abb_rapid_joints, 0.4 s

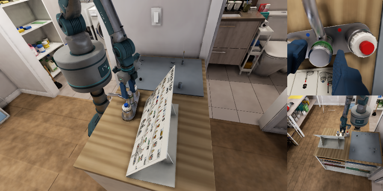R joints 30 39 116 1 25 -11, 450 -236 99, 0 1 -100, 34 94 1, 48. Torso joints 305. Base. Camera 694 -761 615, -23 68 -70, 97 24 -8
MoveAbsJ [29.5,38.9,116.1,1.0,25.1,-10.5], vmax, fine, tool0;
g_MoveTo 47.6;
Set_torso [305.0];
Set_base [0.0,0.0,0.0];

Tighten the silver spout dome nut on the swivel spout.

MoveAbsJ [29.8,38.5,117.1,0.8,24.7,-27.8], vmax, fine, tool0;
Set_base [0.0,0.1,0.0];
